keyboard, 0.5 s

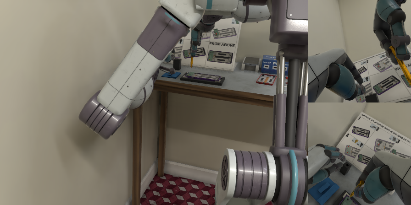R 187 316 1439, -11 99 12, 6 -12 99, 0, tips 21 46 153, 25 67 155, 9 56 78. L 97 347 1526, 44 36 82, 4 91 -42, 0, tips 22 -45 154, 25 -71 155, 9 -55 93. Base. Camera 1254, 1 37 93, 100 -3 0

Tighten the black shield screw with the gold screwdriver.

R> a1 e9
